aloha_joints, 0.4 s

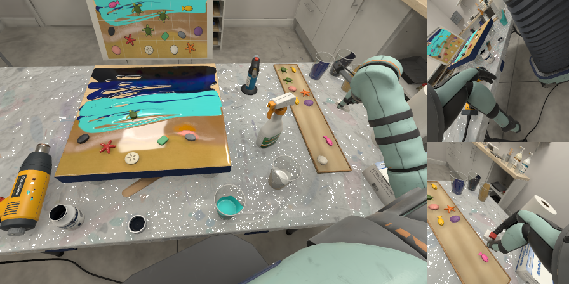R joints -3 48 31 114 60 -125 124, 347 -603 175, 26 0 -97, -1 -100 0, 7, tips 13 25 105, 13 53 106, 5 37 57. L joints -21 68 21 90 139 -99 -53, 270 517 101, -7 -3 -100, -41 91 0, 81, tips 13 16 100, 18 -95 101, 3 -95 102. Torso joints 257. Base. Head -25 50. Camera 116 -32 612, 49 -27 -83, -42 -91 5
[-0.363, 1.180, 0.367, 1.573, 2.430, -1.724, -0.919, 1.00, 0.013, 0.016, 0.100, 0.018, -0.095, 0.101, 0.003, -0.095, 0.102, -0.052, 0.831, 0.535, 1.983, 1.055, -2.177, 2.163, 0.09, 0.013, 0.025, 0.105, 0.013, 0.053, 0.106, 0.005, 0.037, 0.057, 0.257, 0.000, 0.000, 0.000, -0.435, 0.874]

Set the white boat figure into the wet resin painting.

[-0.363, 1.180, 0.367, 1.573, 2.430, -1.724, -0.919, 1.00, 0.013, 0.017, 0.100, 0.018, -0.095, 0.101, 0.003, -0.095, 0.102, 0.173, 0.944, 0.417, 1.905, 1.186, -2.203, 2.073, 0.00, 0.013, 0.031, 0.104, 0.014, 0.048, 0.105, 0.005, 0.036, 0.058, 0.257, 0.000, 0.000, 0.000, -0.432, 0.873]
